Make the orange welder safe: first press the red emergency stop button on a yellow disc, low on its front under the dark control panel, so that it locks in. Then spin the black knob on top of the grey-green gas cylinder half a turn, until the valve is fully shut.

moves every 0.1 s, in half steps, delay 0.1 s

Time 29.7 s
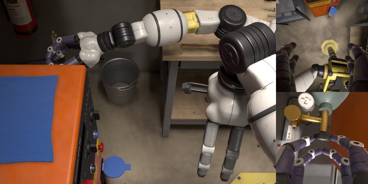C554 R409789501408539492514513402058t529460735i529542734m471512726r471489726e599766540 L555715373500600500519500598202t529617735i529383734m471383734r471617734e611680282

R502502496497530512500
R503504494497538514500
R503504494498546518500
R501504492498550522500
R501504490500550522500
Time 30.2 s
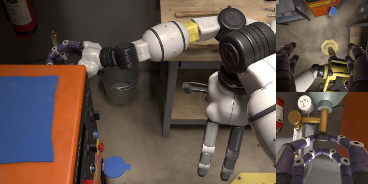C554 R410789502406528519484510402057t529460735i529542734m471512726r471489726e597767533 L555715373500600500519500598202t529617735i529383734m471383734r471617734e611679282

R499502492501542518500
R500500494501532514500
R500500498501520508500
hold
hold
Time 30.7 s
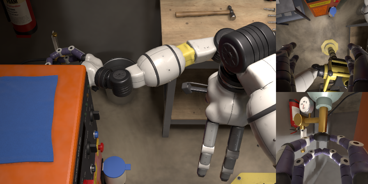C554 R410789501413516546455507411057t529459735i529542734m471512726r471489726e592774510 L555715373500600500519500598202t529617735i529383734m471383734r471617734e611680282

hold
R500498500498506504500
R500498498498510504500
hold
R500498500498508502500i499468491m500498499
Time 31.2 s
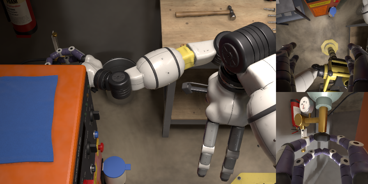C554 R410789501414516548453507412057t529459735i529541733m471512726r471489726e591774507 L555715373500600500519500598202t529617735i529383734m471383734r471617734e611680282

hold
hold
hold
hold
hold
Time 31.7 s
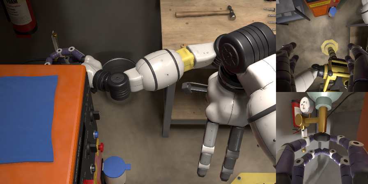C554 R410789501414516549451507413057t529459735i529541733m471512726r471489726e591775505 L555715373500600500519500598202t529617735i529383734m471383734r471617734e611680282

hold
hold
R502498500i499469492r500502500
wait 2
Rt500513497i500484497m500499500r500501500
Rt500499500i500499500m500499500r500500499
Rt500498500i500502500m500502500r500498500
R502498502t500496500i500504500m500504500r500496500
Rt500491499i500510500m500520503r500480503
